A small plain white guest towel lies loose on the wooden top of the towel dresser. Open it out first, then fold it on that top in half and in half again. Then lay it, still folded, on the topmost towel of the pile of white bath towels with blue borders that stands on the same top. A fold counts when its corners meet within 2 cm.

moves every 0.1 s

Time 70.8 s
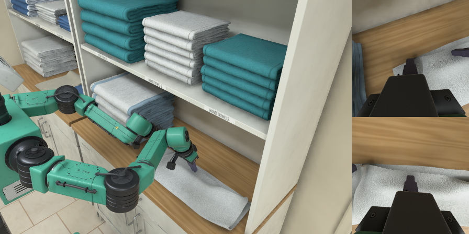C533 R518699453529592528570499428000e463638372 L496695482558576531547500412000e391635483

R499507499 L499512499e501506495
R498505499 L498510500e501508497
L496510502e500506500
L494507505
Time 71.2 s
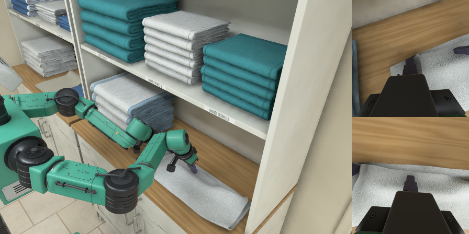C533 R518701453529591528570500428000e463639371 L496700482558575531547500412000e391637482

L492503507
L489501509
L488501511
R499502500 L487501512
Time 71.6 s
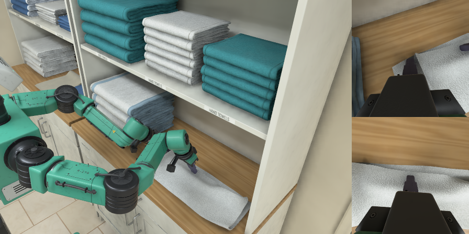C533 R518701453529591528570500428000e463638371 L493700485558575531547500412000e389636488

L487500512
L487500511
L488498510
L490486505499499503500
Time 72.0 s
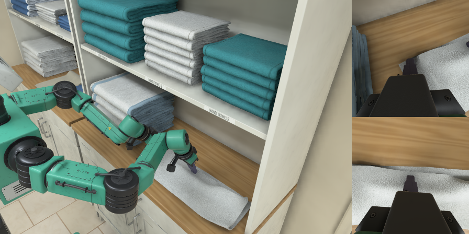C533 R518701453529591528570500428000e463639372 L488700489558575531547500412000e385634494

L493473498498498505500e500480499
R499501499 L494465493497498506500
L494466492497498505500
L496479495498498503500
